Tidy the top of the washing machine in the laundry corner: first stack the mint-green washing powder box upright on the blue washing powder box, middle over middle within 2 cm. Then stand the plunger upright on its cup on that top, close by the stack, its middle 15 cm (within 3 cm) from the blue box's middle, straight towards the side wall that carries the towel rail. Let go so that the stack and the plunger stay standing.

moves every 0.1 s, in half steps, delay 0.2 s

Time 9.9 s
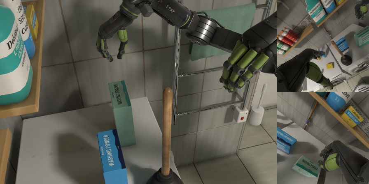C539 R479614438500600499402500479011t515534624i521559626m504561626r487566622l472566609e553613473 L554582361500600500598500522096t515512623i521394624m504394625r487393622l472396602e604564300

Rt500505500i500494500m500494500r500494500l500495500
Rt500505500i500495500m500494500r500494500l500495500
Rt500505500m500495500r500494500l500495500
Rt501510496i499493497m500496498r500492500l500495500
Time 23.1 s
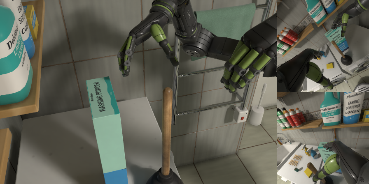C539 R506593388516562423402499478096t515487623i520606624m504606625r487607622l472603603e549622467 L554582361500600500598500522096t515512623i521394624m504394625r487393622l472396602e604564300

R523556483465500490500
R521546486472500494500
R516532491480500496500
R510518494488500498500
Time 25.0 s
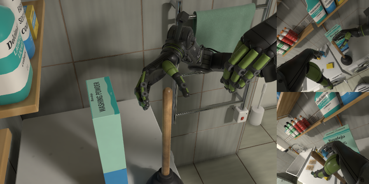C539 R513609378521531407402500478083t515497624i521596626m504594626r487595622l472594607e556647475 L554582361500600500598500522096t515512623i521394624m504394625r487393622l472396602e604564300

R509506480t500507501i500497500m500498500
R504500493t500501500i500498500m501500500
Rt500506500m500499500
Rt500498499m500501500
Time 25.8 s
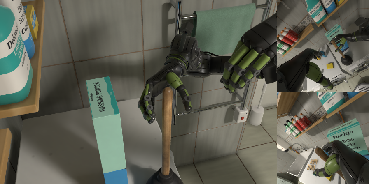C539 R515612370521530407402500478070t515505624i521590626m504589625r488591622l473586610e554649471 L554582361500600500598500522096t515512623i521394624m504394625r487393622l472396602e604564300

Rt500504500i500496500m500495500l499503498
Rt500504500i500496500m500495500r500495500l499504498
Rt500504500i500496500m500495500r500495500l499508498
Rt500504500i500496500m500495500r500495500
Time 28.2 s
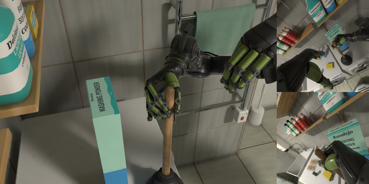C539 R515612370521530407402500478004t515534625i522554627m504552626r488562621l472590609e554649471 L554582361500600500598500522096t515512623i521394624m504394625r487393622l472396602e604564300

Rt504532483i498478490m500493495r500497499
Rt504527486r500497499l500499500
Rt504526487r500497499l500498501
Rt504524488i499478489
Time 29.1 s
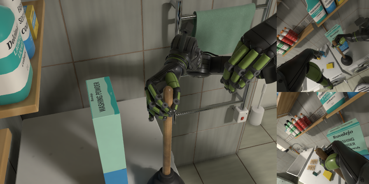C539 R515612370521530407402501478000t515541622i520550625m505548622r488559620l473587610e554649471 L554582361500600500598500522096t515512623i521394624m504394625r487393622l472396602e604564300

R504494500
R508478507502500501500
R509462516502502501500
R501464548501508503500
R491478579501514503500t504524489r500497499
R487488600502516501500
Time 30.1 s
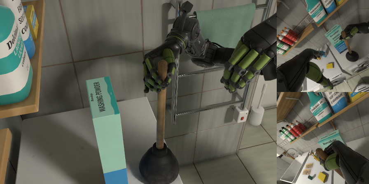C539 R511606395507531405400500492000t514541622i520550625m505548622r487558620l473587610e567644489 L554582361500600500598500522096t515512623i521394624m504394625r487393622l472396602e604564300

R483502602502518501500
R473500599500518500500
R458496593500520500500
R434496571502520501500
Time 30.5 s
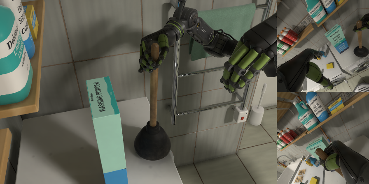C539 R508607415496531405400500504000t514541622i520550625m505548622r488558620l473587610e578642499 L554582361500600500598500522096t515512623i521394624m504394625r487393622l472396602e604564300

R414496542502518501500
R399498509500516500500
R395498484500514500500
R395496471502512501500
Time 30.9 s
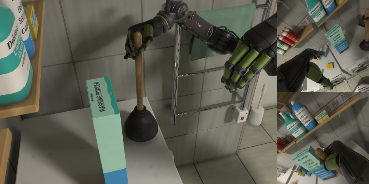C539 R494607432483531407402500518000t514541622i520550625m505548622r488557620l473587610e579641499 L554582361500600500598500522096t515512623i521394624m504394625r487393622l472396602e604564300

R404492468502512501500t505523490r500497499
R426490473502510501500
R450490482
R478492490502504501500
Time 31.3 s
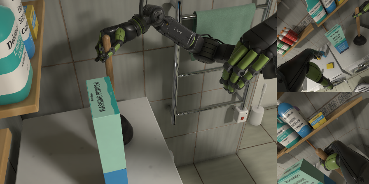C539 R470607428475531408404500526000t514541622i520550625m505548622r488558620l473587610e562642485 L554582360500600500598500522096t515512623i521394624m504394625r487393622l472396602e604564300

hold
hold
hold
hold
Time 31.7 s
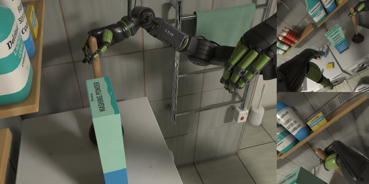C539 R463607426472532409404500529000t514541622i520550625m505548622r487557620l473587610e558640480 L554582361500600500598500522096t515512623i521394624m504394625r487393622l472396602e604564300

hold
R502494496
hold
hold
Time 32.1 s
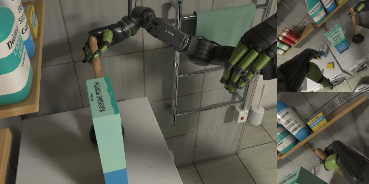C539 R463606426472531409404500530000t514541622i520550625m505548622r487557620l473587610e558640480 L554582361500600500598500522096t515512623i521394624m504394625r487393622l472396602e604564300

Rt504522491m500497499r501496498
hold
hold
R505500482498500499500
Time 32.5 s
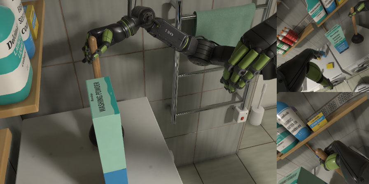C539 R463606426472531409404500530000t514541622i520550625m505548622r488557620l473587610e557640480 L554582361500600500598500522096t515512623i521394624m504394625r487393622l472396602e604564300

R505502469
R505504462498500499500
R508502461496500498500
R508504464
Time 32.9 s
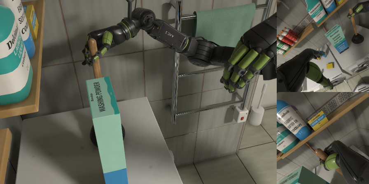C539 R463607423472531409404501530000t514541622i520550625m504547622r488556620l473587610e557641479 L554582361500600500598500522096t515512623i521394624m504394625r487393622l472396602e604564300

R509506466497500501500
R507510474
R507512483
R506510489500500500500
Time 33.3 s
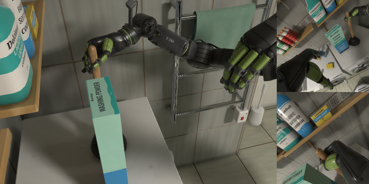C539 R464609415472528408405502530000t514541622i520550625m504547622r488556620l473587610e556642477 L554582361500600500598500522096t515512623i521394624m504394625r487393622l472396602e604564300

R506508494
R504504497
hold
R502502496501500498500
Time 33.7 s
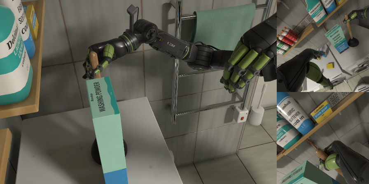C539 R464611413472527408405502530000t514541622i520550625m504547622r488556620l473587610e557644477 L554582361500600500598500522096t515512623i521394624m504394625r487393622l472396602e604564300

hold
R502500496
R503496499
hold
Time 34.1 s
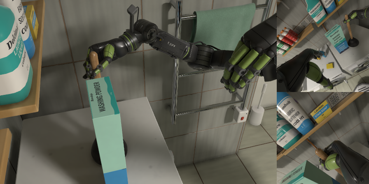C539 R464612413472528408405503530000t514541622i520550625m504547622r488556620l473587610e557644477 L554582361500600500598500522096t515512623i521394624m504394625r487393622l472396602e604564300

hold
R504496497
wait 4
Rt504521491i499481491
Rt502510496i500491496m500499499r500498499l500501500
Rt500499500i499500500m500501500r500501500
Rt500498500i500502500m500503500r500502500l500502499
Rt500496500i500504500m500505500r500504500l500504499
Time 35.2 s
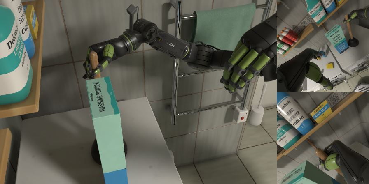C539 R464612413472528408405503530000t514540622i521550625m504547622r488557620l473587610e557644477 L554582361500600500598500522096t515512623i521394624m504394625r487393622l472396602e604564300

Rt500487501i500516499m500516502r500512501l500510496
Rt500473502i500532501m500526503r500525501l500512495
Rt500468502i500532500m500530503r500530501l500511495
R503498499t501479501i500522500r500519501l499508496
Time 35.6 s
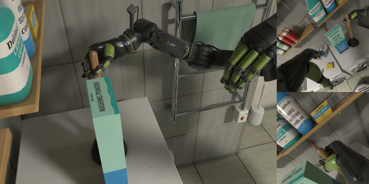C539 R464611413472528408405503530013t514531623i520561625m504558623r488565621l472594607e557644477 L554582361500600500598500522096t515512623i521394624m504394625r487393622l472396602e604564300

Rm500515500
Ri500503500l500502499
Rt500499500
hold
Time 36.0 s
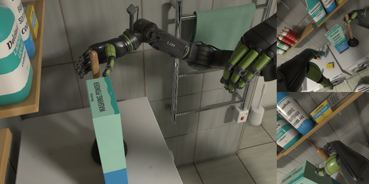C539 R464611413472528408405503530066t515506625i520589625m504586626r488589622l472604602e557644477 L554582361500600500598500522096t515512623i521394624m504394625r487393622l472396602e604564300

Rl500498501
Rl500495503
Rl500494503
Rl500494503
R506492510l500494503
R512482532l500493503
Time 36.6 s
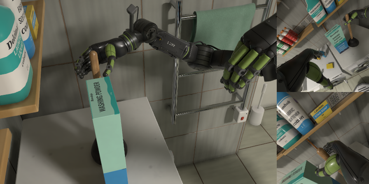C539 R464612413472528408405503530069t515505625i520589625m504588625r488589622l472600605e557644477 L554582361500600500598500522096t515512623i521394624m504394625r487393622l472396602e604564300

R519470558
R526456578
R528452586
R528452583
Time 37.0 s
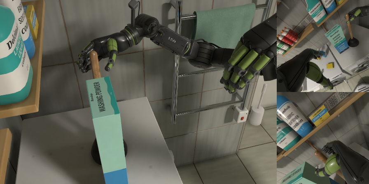C539 R466609420472528408405503530069t515505625i520589625m504588625r488589622l472592608e559643481 L554582361500600500598500522096t515512623i521394624m504394625r487393622l472396602e604564300

R523462567
R516472545
R510484524
hold
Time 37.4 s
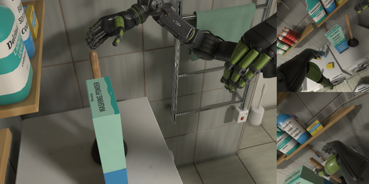C539 R471600438472528408405503530069t515505625i520589625m504588625r488589622l472591609e564638487 L554582361500600500598500522096t515512623i521394624m504394625r487393622l472396602e604564300

hold
hold
hold
hold
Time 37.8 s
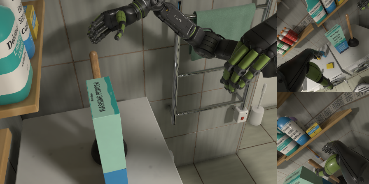C539 R472598441472528408405503530069t515505625i520589625m504588625r488589622l472591609e564637488 L554582361500600500598500522096t515512623i521394624m504394625r487393622l472396602e604564300

hold
hold
hold
hold
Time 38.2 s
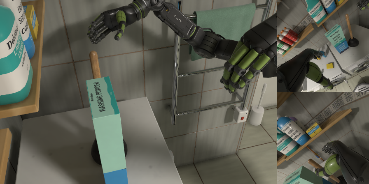C539 R472598441472528408405503530069t515505625i520589625m504588625r488589622l472591609e564637488 L554582361500600500598500522096t515512623i521394624m504394625r487393622l472396602e604564300

hold
hold
hold
hold
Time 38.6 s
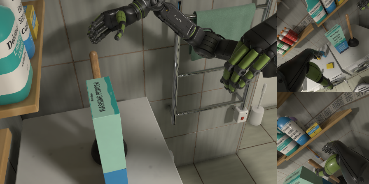C539 R472598441472528408405503530069t515505625i520589625m504588625r488589622l472591609e564637488 L554582361500600500598500522096t515512623i521394624m504394625r487393622l472396602e604564300

done
